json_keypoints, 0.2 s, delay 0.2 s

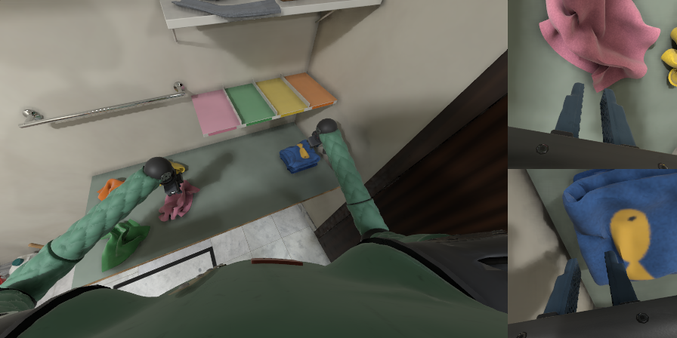R 734 -450 891, 33 -13 -93, -19 96 -20, 28. L 555 275 911, 17 4 -98, 96 22 18, 20. Base. Head -9 54. Camera 132 -11 1602, 57 -9 -82, -15 -99 0
{"right": {"points": [694.6, -434.6, 1003.4, 739.0, -473.1, 896.0, 729.9, -426.9, 886.4]}, "left": {"points": [534.7, 270.6, 1029.4, 574.4, 279.8, 914.8, 536.0, 270.9, 907.8]}, "base": [0.0, 0.0, 0.000], "head": [-0.151, 0.949]}

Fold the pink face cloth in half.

{"right": {"points": [642.3, -402.2, 1019.3, 686.5, -433.1, 909.5, 676.7, -386.5, 902.9]}, "left": {"points": [535.0, 270.8, 1029.3, 574.8, 279.9, 914.7, 536.4, 271.0, 907.6]}, "base": [0.1, 0.1, 0.000], "head": [-0.152, 0.947]}
